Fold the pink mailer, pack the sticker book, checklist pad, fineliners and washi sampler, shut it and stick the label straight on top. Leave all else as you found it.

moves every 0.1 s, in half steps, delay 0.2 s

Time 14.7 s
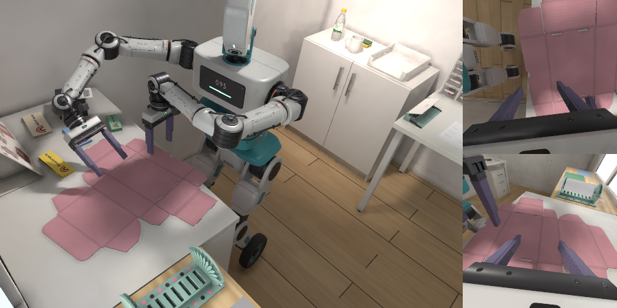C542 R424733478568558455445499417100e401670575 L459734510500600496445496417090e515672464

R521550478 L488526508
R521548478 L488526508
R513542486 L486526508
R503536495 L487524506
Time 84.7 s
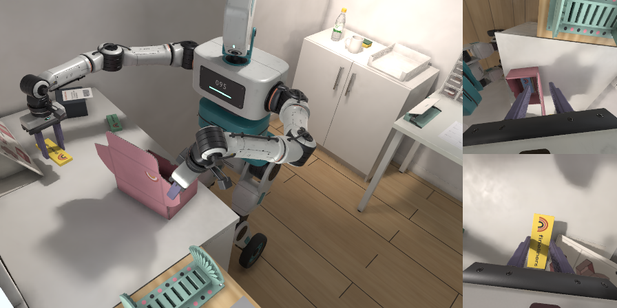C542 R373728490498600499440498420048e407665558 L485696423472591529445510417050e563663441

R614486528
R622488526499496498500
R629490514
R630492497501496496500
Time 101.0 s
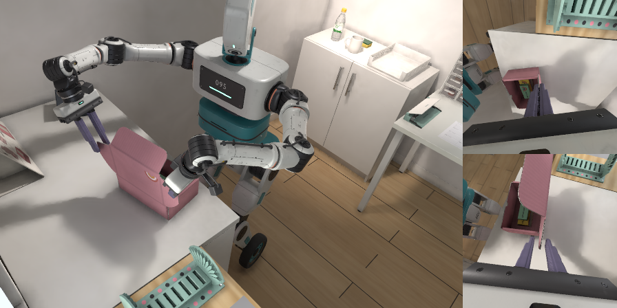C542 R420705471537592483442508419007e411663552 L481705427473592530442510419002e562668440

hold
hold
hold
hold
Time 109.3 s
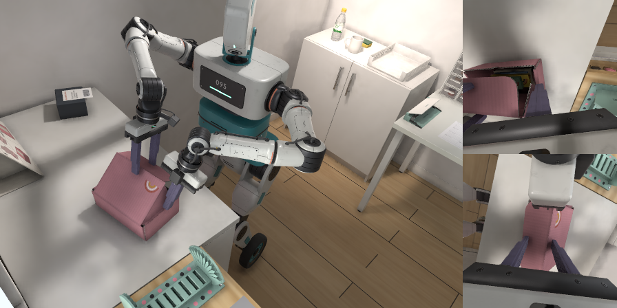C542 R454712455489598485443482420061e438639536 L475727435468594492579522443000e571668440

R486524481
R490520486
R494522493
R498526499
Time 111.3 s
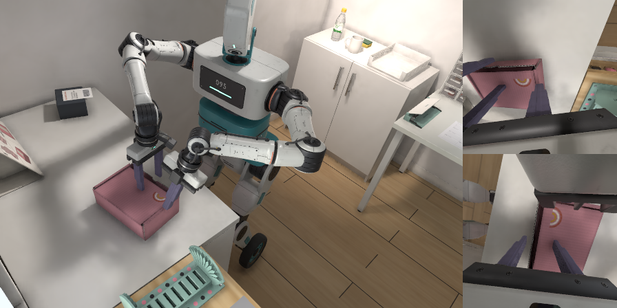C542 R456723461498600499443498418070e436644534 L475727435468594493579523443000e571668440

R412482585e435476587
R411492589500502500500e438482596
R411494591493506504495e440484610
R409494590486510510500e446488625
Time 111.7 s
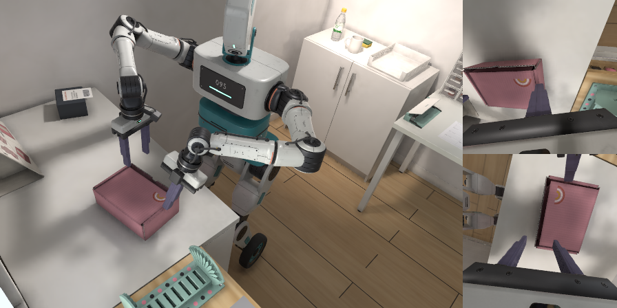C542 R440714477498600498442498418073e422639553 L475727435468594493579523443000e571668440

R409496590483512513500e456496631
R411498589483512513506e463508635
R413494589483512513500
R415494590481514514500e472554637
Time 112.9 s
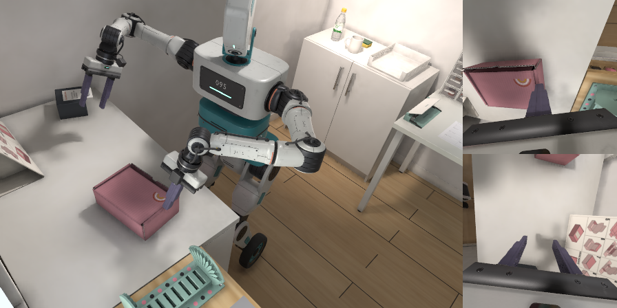C542 R389713540467586462431450447068e416685638 L475727435468594493579523443000e571668440

R462518623483514513500e613644539
R464520624483514513500e619622523
R467522626483514513500e619600510
R472522616485514513500e614562514
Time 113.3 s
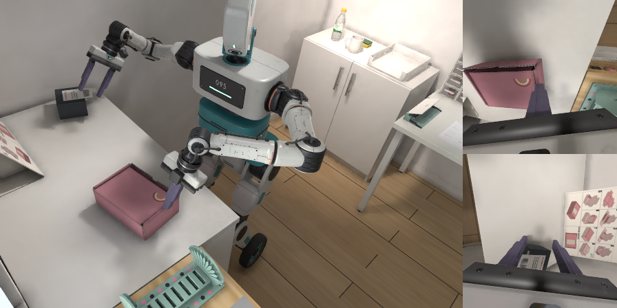C542 R380716566455576453433436462068e440717647 L475727435468594493579523443000e571668440

R483514573e573520517
R493504527499504502500
R497500503
hold
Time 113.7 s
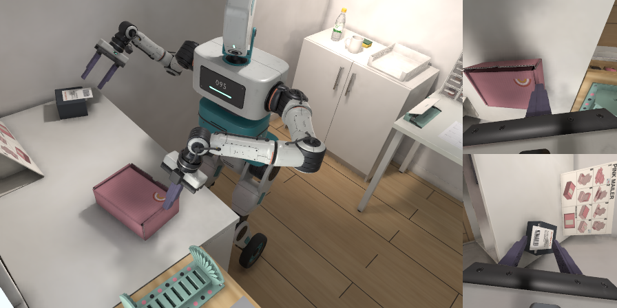C542 R375719585446567449435428473068e456725649 L475727435468594493579523443000e571668440

hold
hold
R498500499
R497500497
hold
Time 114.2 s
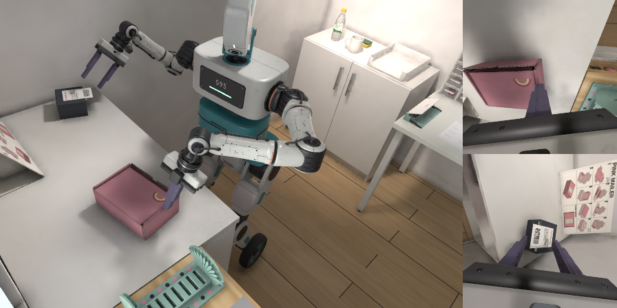C542 R375719585446567450435428474068e456725650 L475727435468594493579523443000e571668440

hold
hold
R490516488
R481530478
R476532475
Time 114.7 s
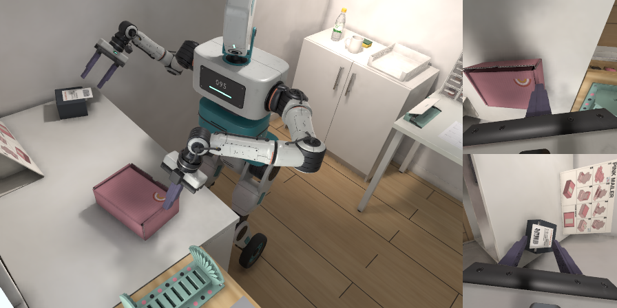C542 R375720585446567450435428474068e456725650 L475727435468594493579523443000e571668440

R479524479
R489514489e495504495
R497504497e496506495
hold
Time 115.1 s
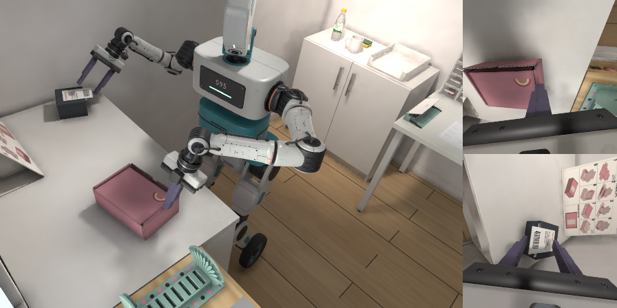C542 R370726580446568450435429474068e455725649 L475727435468594493579523443000e571668440

R499500498500498500460
R499500498500498500460
R499500498502500499460
hold
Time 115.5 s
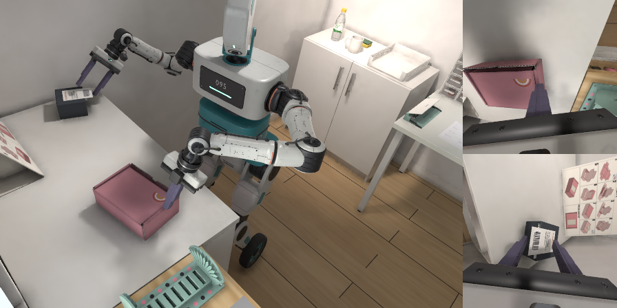C542 R370726580446567449435429473068e454725649 L475727435468594493579523443000e571668440

R500502500500500500460
R493502498499500502470
hold
hold
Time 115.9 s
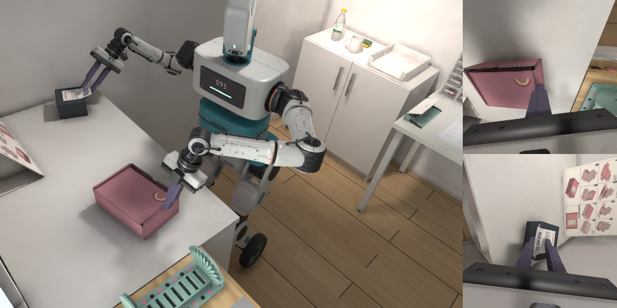C542 R371726580446568450435429473028e455725649 L475727435468594493579523443000e571668440

R499500498
hold
hold
hold
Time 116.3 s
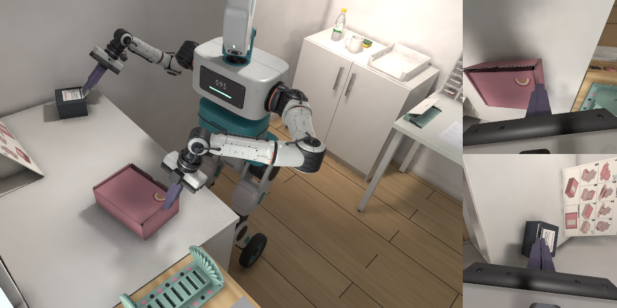C542 R370726580446567450436428473000e455725649 L475727435468594493579523443000e571668440

R495484497
R486468494
R483460492e460478499
R483460492e462480496
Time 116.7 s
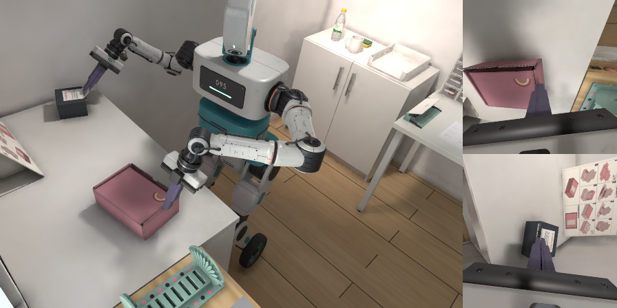C542 R369723580446567450436428473000e451723649 L475727435468594493579523443000e571668440

R483460492e462476496
R482458488e460470497
R483440469e444456493
R489428445e428438487
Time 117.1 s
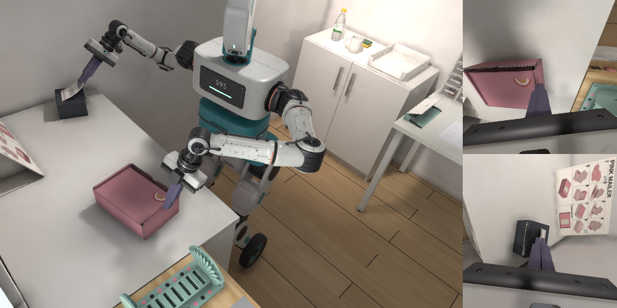C542 R366715578446568450436429473000e443717649 L475727435468594493579523443000e571668440

R500448413500496500500e434436487
R510480389500492500500e444440485
R516496379500488500500e447438480
R518498379500484500500
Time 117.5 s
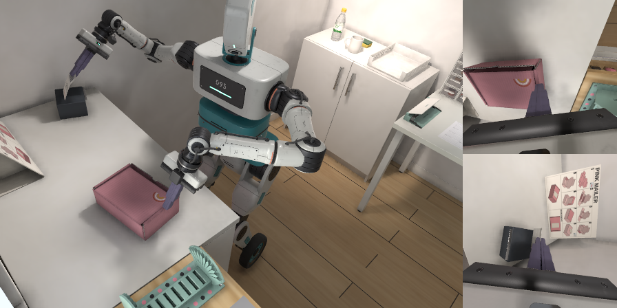C542 R365703564447568449436429472000e428704646 L475727435468594493579523443000e571668440

R516498379498482501500
R516498379498484501500
R516496379498484501500
R518496379498484501500
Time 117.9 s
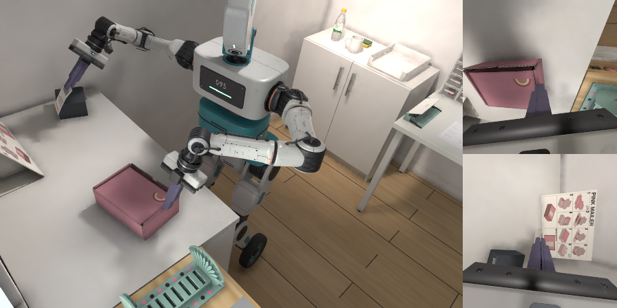C542 R368702538453568444439429465000e417686639 L475727435468594493579523443000e571668440

R523498381498484501500
R532498383498482501500
R543498386498482501500
R557498391498484501500
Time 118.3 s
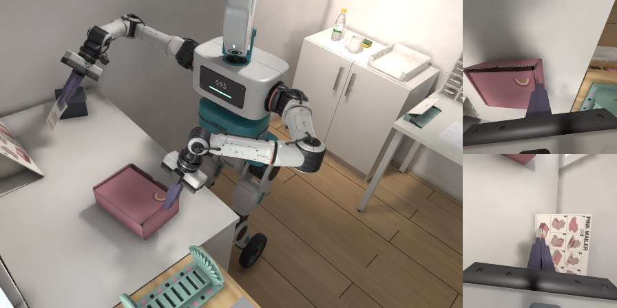C542 R373701512460568439444429458000e408668624 L475727435468594493579523443000e571668440

R570500401498484501500
R580500409498484501500e492456427
R589500419499482498500e497458430
R597500425499482498500e501462431
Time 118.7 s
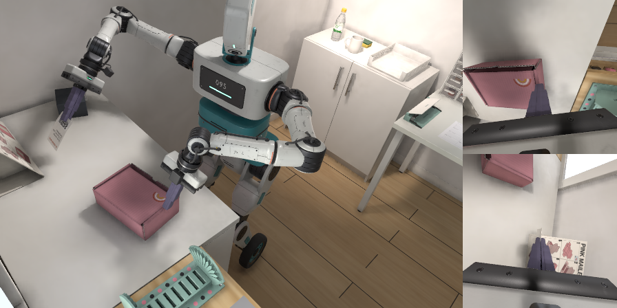C542 R387701490467568434449429452000e405656607 L475727435468594493579523443000e571668440

R598500429498484501500e503466431
R599500431498484501500e507470428
R602500434500488500500e513468421
R602500434500492500500e520468415
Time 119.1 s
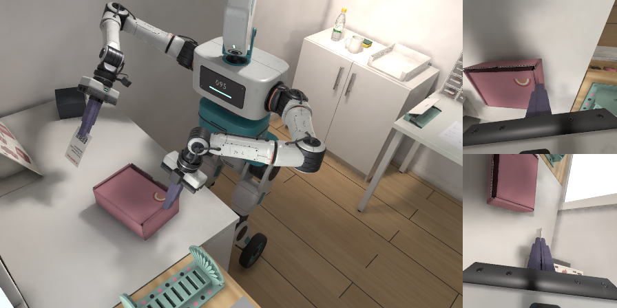C542 R408701474475568431455429446000e406648591 L475727435468594493579523443000e571668440

R602500434e528468409
R598504435e534472407
R593520439e536484407
R580534446e534496416
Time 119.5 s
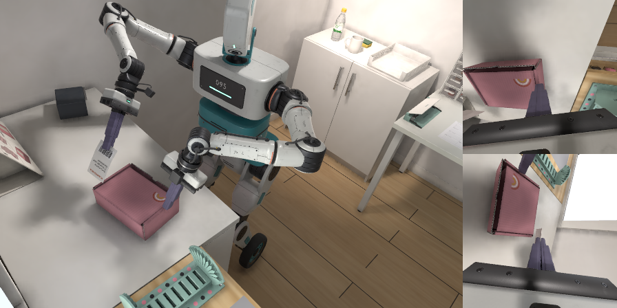C542 R430701460479568430458429444000e412641571 L475727435468594493579523443000e571668440

R549526468e521502450
Re506502486
hold
R498500499499498498500
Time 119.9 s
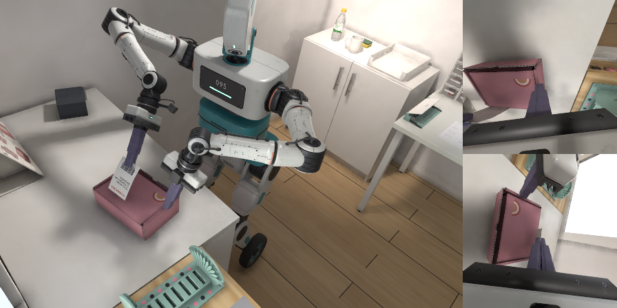C542 R444705451478568430458429444000e417641559 L475727435468594493579523443000e571668440

hold
hold
R494520493
R493538490
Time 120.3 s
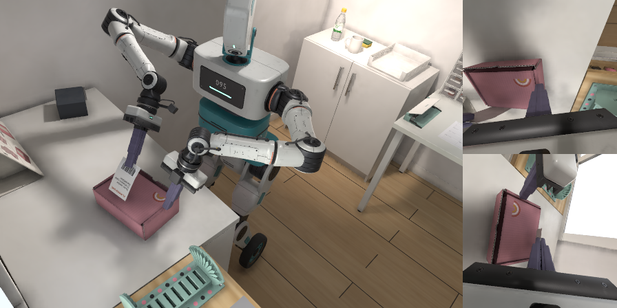C542 R444705451479568429458429444000e417641559 L475727435468594493579523443000e571668440

R499544496
R507542509
R511542516
R511540518e498508494
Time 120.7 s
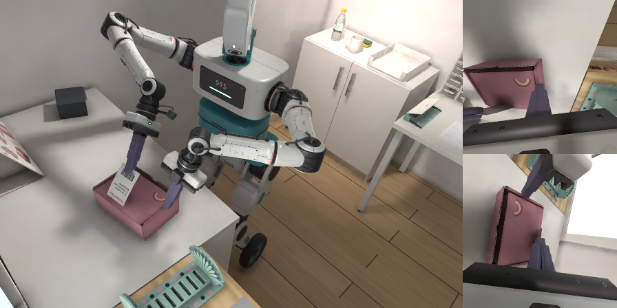C542 R444712450480568429458429444000e415645557 L475727435468594493579523443000e571668440

R513540517
R512540513
R507538510
R507530509500502500514
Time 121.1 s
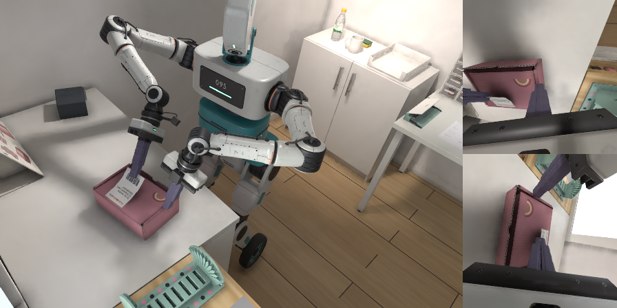C542 R447721454479568429458429444000e415648556 L475727435468594493579523443000e571668440

R504518507500502500508
hold
hold
hold
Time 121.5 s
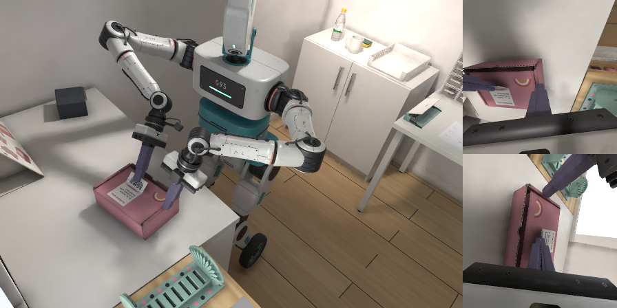C542 R448726455478567429458428445000e414651554 L475727435468594493579523443000e571668440

R499500498502500499500
R500498500502500499506
R506488507
R513476517
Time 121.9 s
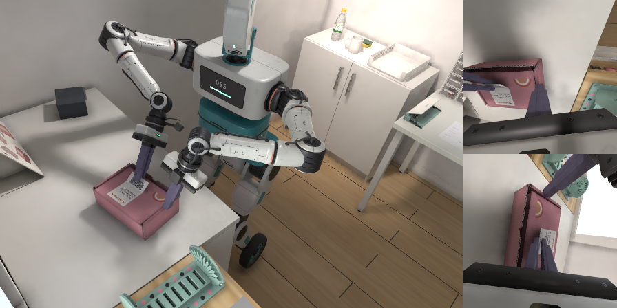C542 R448726456479568430458429444007e414650554 L475727435468594493579523443000e571668440

R520466526
R517462524504500499500
R498466501521504494500e511480501
R481470476540506489500e514498477
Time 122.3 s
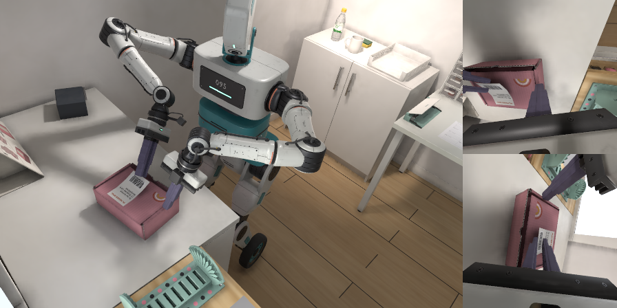C542 R451720460479568430457429444013e415646558 L475727435468594493579523443000e571668440

R477480463549506482500e524508452
R475500463549506482500
R473512462546506485500
R476520467542506486500
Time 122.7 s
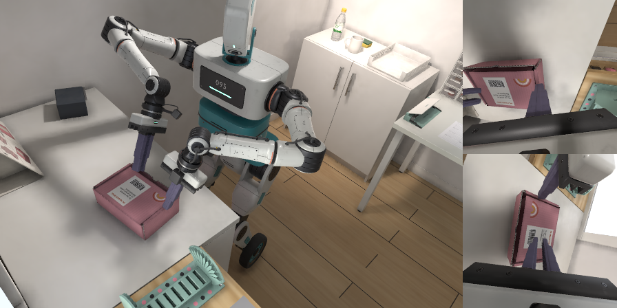C542 R447715456484587453449452429013e420647549 L475727435468594493579523443000e571668440

R483528478536506488500
R490532486532506489500
R490534488532504489500
R493526491524504491500
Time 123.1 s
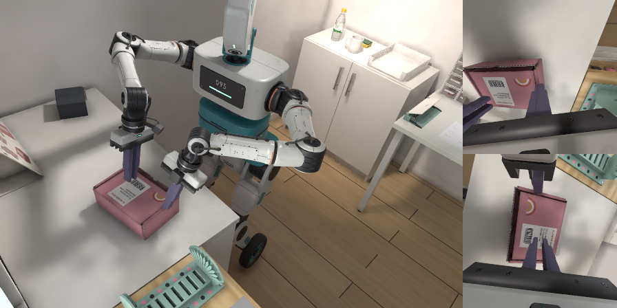C542 R444720451492598483442482420013e431654533 L475727435468594493579523443000e571668440

hold
R495502497
hold
hold
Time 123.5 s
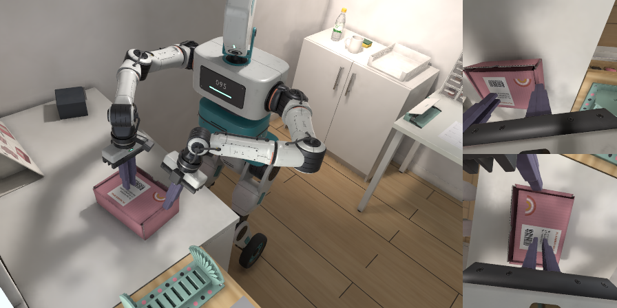C542 R443724450498600497440497420013e438659526 L475727435468594493579523443000e571668440

hold
R498516499
R498530499
R498530499
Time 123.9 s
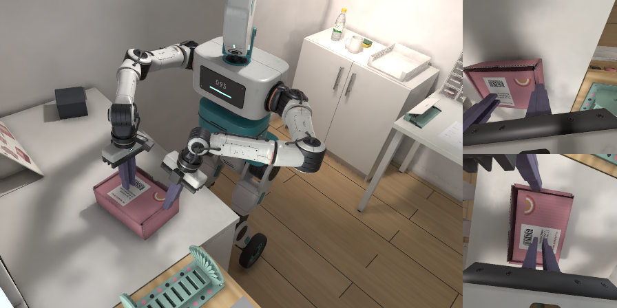C542 R443724449497600497440496420013e438660526 L475727435468594493579523443000e571668440

R499520498
R500514500
R500512500
hold
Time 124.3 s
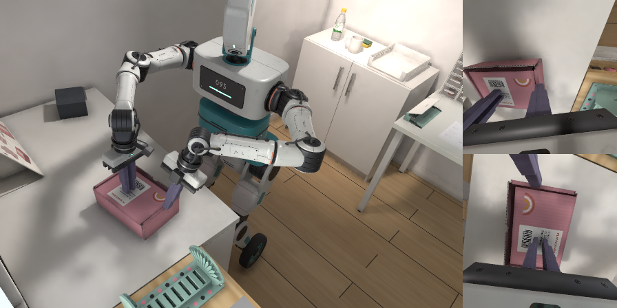C542 R443729449497600497440496420013e437662526 L475727435468594493579523443000e571668440

R499510498502500499540
R499502498502500499540
R499494498502500499540
R500490500500500500540
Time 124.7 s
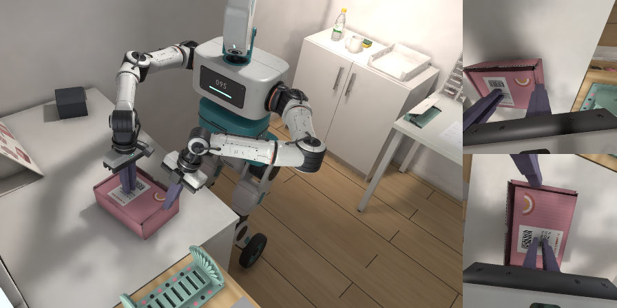C542 R443729449497600497440496420014e437662525 L475727435468594493579523443000e571668440

R499488498500500500524
hold
R501502498
R500508500
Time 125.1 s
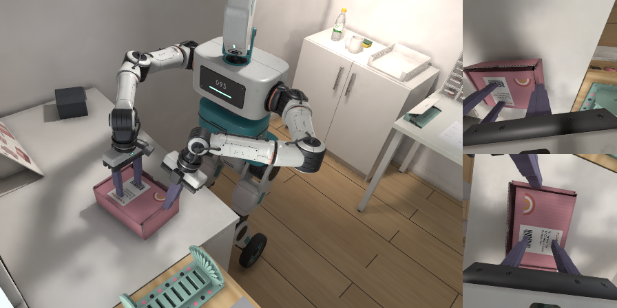C542 R443727449497600497440496420070e438661525 L475727435468594493579523443000e571668440

R500512500
R498518499
R500520500
R503514503
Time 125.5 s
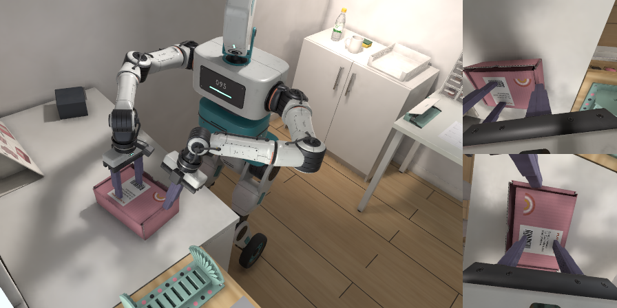C542 R443729450497600498440496420070e438662525 L475727435468594493579523443000e571668440

R504514507
R507514509
R509514510
hold
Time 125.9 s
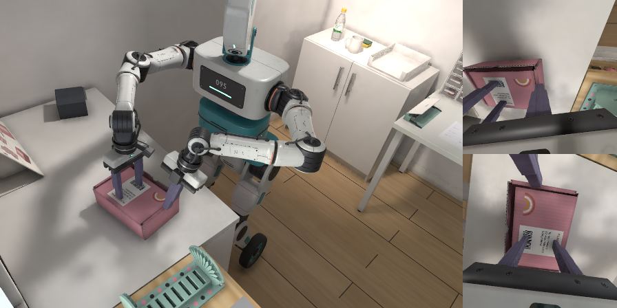C542 R443729450497600497440496420070e436661526 L475727435468594493579523443000e571668440

hold
R503514503
hold
R501508504 L504512501501500496540
R496478509 L510484499501500496540
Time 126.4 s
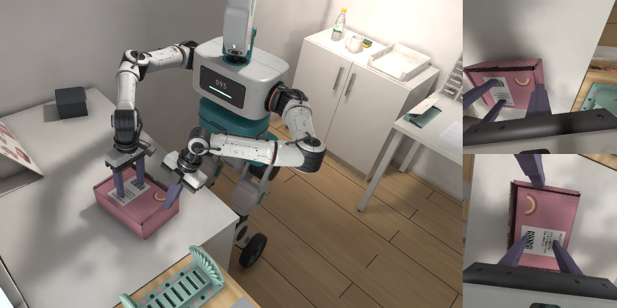C542 R444729451497600497440496420069e436661527 L475727435468594493579523443000e571668440

R488446518500500500515 L518450497499500496540
R477430536 L531428493498500499540e522466506
R469440552 L545432491498500501540e541470507
R457458562 L559446488500500500540
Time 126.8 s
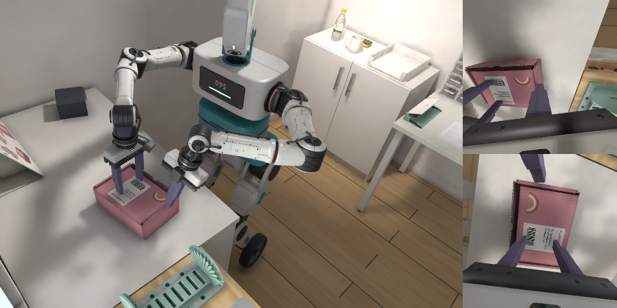C542 R442722454497600497440496420070e432656531 L477720435469595493579522443010e573664440

R454472565 L568456485500500500540
R451476570e452478565 L571460486499500498526
R451476570e457480568 L567464487
R451476570e461486567 L541478491
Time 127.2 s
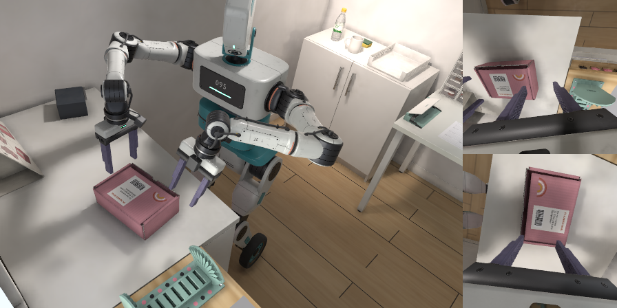C542 R433713467497600497440495420086e421650545 L491709432469595492579522443086e586662442

R453478569e465490566 L513494496
R451478570
R454480567
R474488541
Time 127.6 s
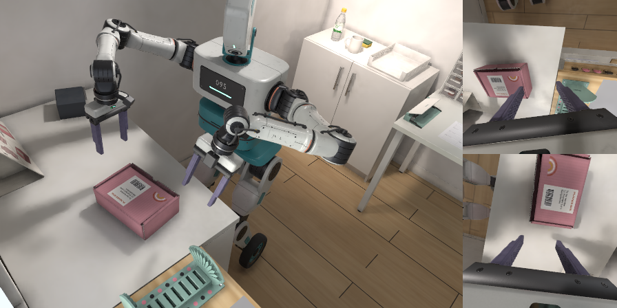C542 R422708482497600496440495420086e412648560 L498705431469595492579521443086e590661443

R491496513
hold
hold
hold
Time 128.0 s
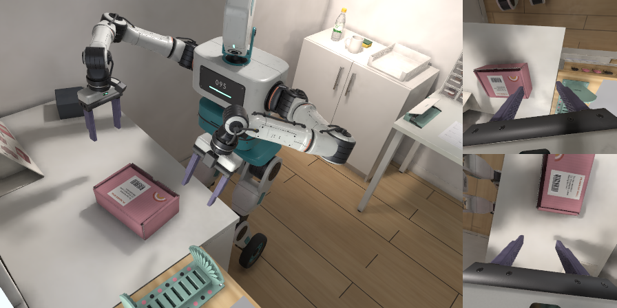C542 R417706490497600497440496420086e410648565 L498705431470595492579521443086e590661443

hold
hold
R502500499
hold
